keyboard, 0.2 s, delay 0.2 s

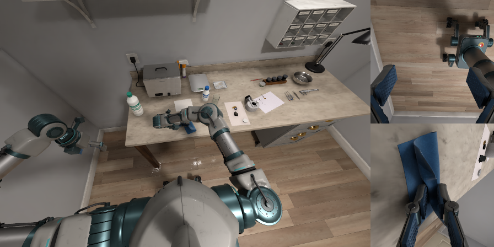R 10 741 446, 75 59 30, 55 -81 21, 15. L -420 552 188, 0 100 0, 99 0 14, 96. Base. Camera 1668, 0 86 52, 100 0 0

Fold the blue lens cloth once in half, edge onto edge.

R> a4 r8 s3 k1 j2 z3
